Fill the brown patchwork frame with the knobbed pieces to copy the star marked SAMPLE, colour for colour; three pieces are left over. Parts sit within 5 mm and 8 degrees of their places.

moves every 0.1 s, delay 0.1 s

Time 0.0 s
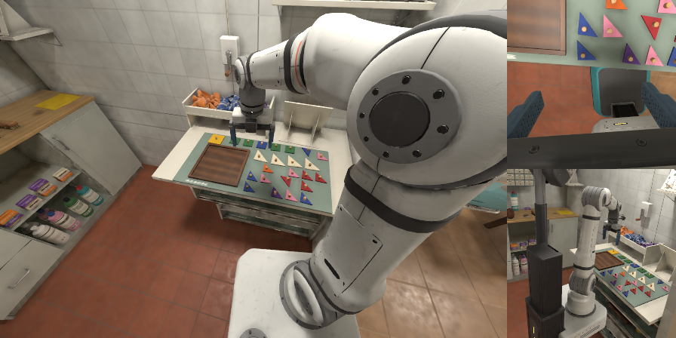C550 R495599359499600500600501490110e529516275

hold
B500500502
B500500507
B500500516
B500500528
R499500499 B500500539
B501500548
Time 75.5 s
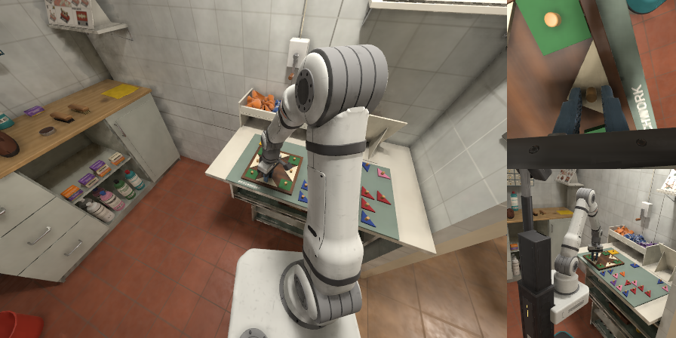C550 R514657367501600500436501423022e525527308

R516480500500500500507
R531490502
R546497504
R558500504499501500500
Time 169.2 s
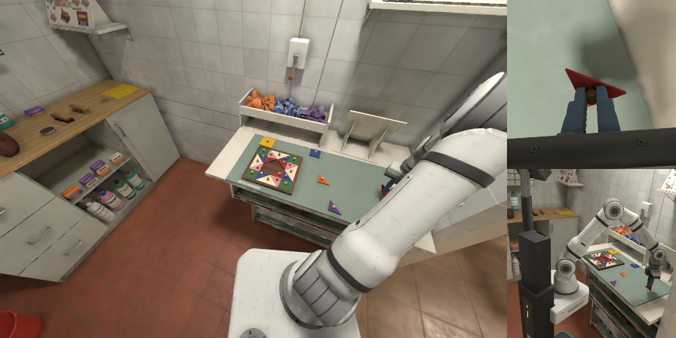C550 R635648343500600501572501430011e579532296

R458494513500499500500
R447499516
R441500519
R437499519
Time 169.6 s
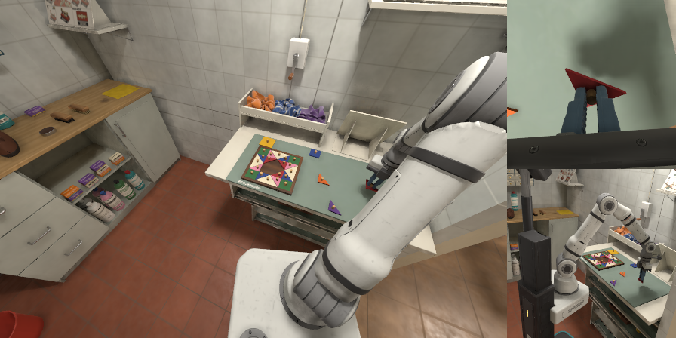C550 R616646349500600501572500431011e569527296

R435500519500499501500
R435500519
R436499520
R435500520500499501500
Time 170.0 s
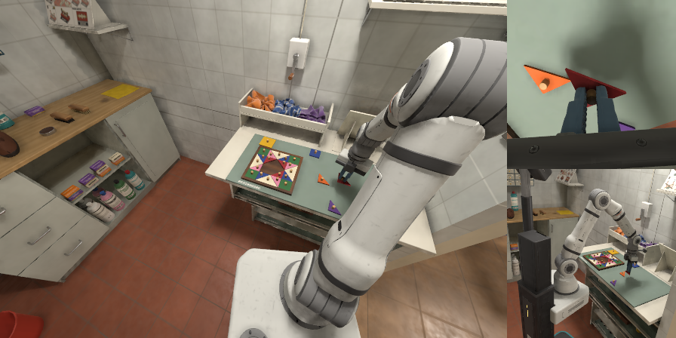C550 R589646358500600500573500432011e557524297

R435501520
R435502520
R435502520501499501500
R436501520
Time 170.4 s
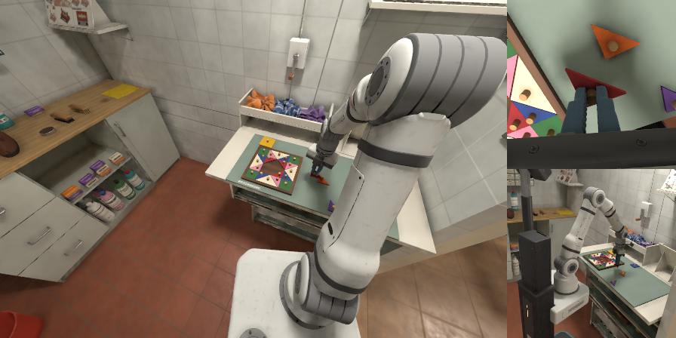C550 R561646366500600500574500432011e546523300

R437500520
R435501520
R434504520500499501500
R437507520
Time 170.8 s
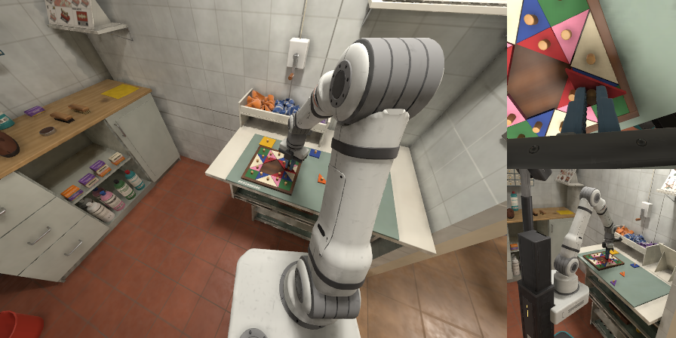C550 R534647375500600501574500433011e536525305

R444510519
R457511515
R471510510500499500500
R485508506
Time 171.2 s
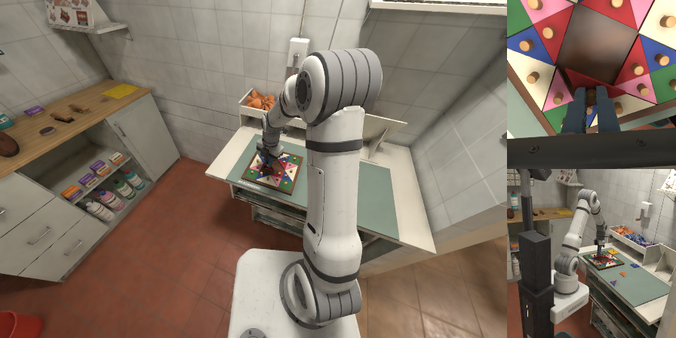C550 R513651382500600500575500434011e526530313

R495506503
R500503502
hold
hold
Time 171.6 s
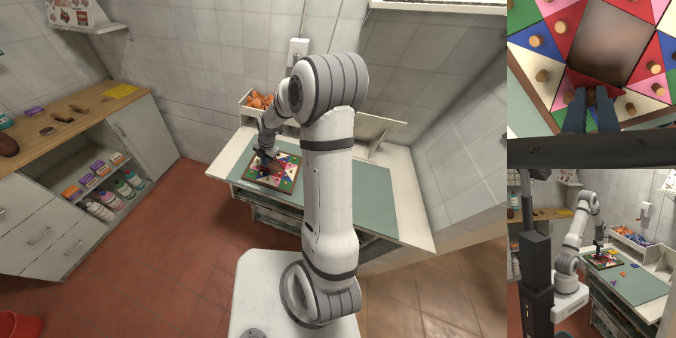C550 R510653384500600500575500434011e524532315

hold
R500505500500501500500
R500511499
R500513499
R500511500
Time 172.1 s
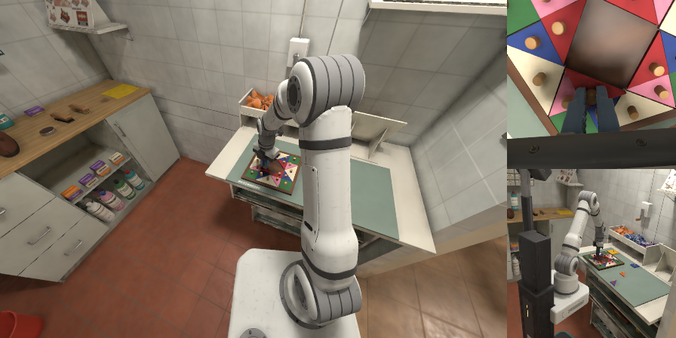C550 R510656383500600500575500434011e524533317

R499508500
R498505499
R497503498
R497502498
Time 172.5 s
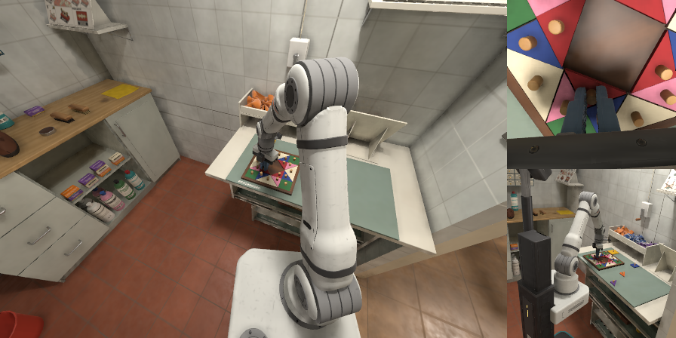C550 R510659383500600501575500434011e523534319

R498501499
hold
hold
R500500500500500500515
R500500500500500500512
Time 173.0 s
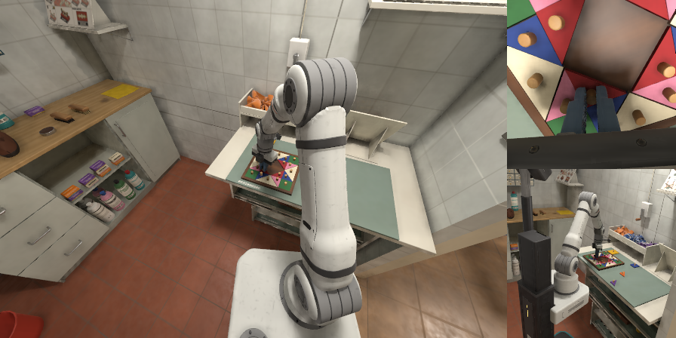C550 R509659383500600500575500434011e522534319

hold
hold
R500493500
R500482500
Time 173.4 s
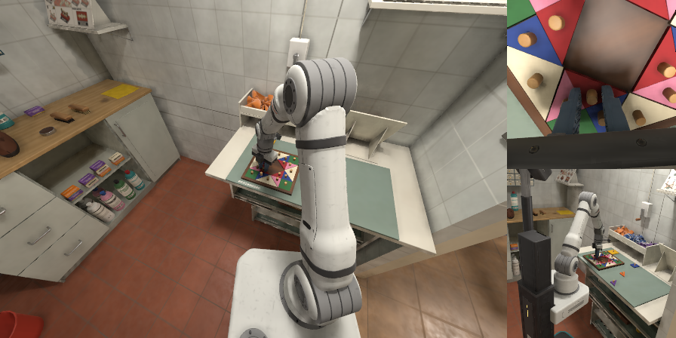C550 R509659383500600500575500434023e522534319

R501477504
R501479511
R503487525500501500507
R507494541
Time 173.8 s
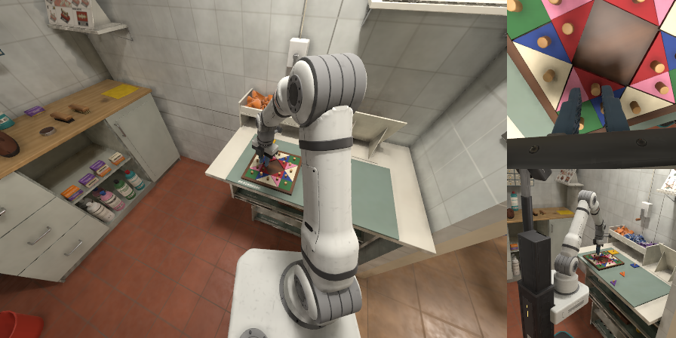C550 R509651386500600501575500434023e523532316

R510499555500501500500
R511502565500501500500
R511504569500502500500
R512507568
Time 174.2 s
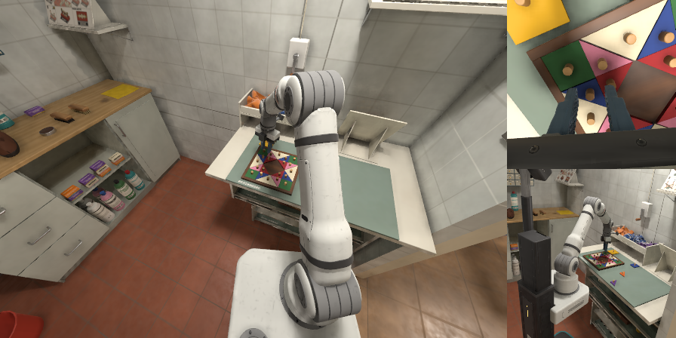C550 R514650411500600500573500432030e525542329

R511508560501501500500
R508507548501501500500
R505505532
R502503517
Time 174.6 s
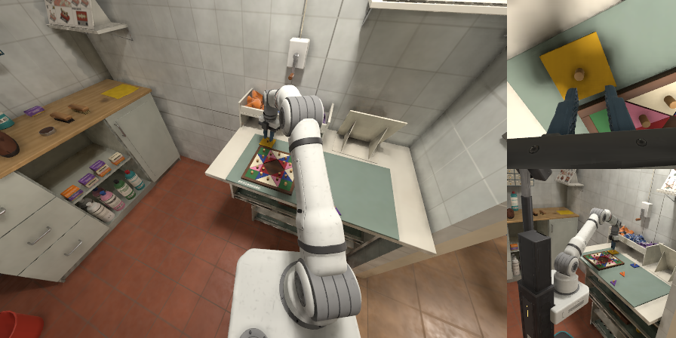C550 R519653434500600500572500431030e527562345

R500501506
R499500502
hold
hold
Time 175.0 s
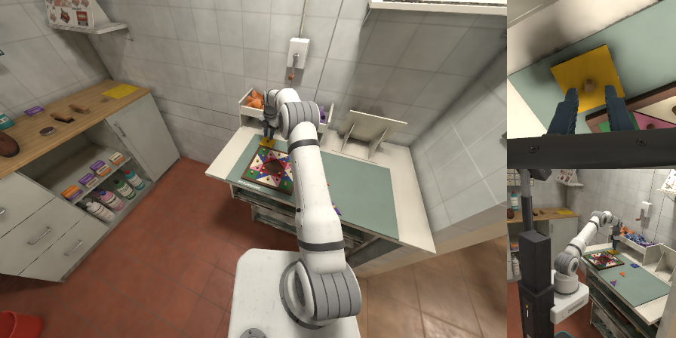C550 R519654437500600500572500431030e527567348

hold
R499507500
R499514501
R499516501
R500512501
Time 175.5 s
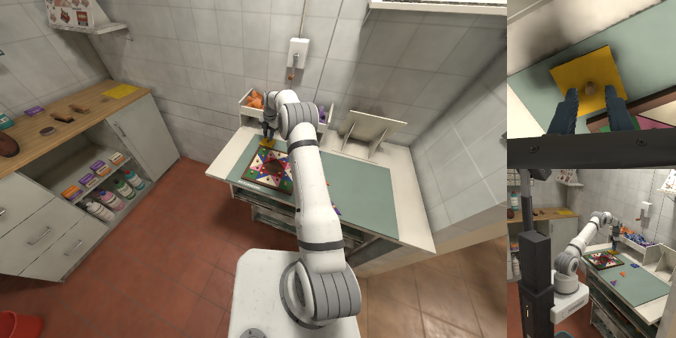C550 R519657437500600500572500431030e527569349

R500508500
R499505500
hold
hold
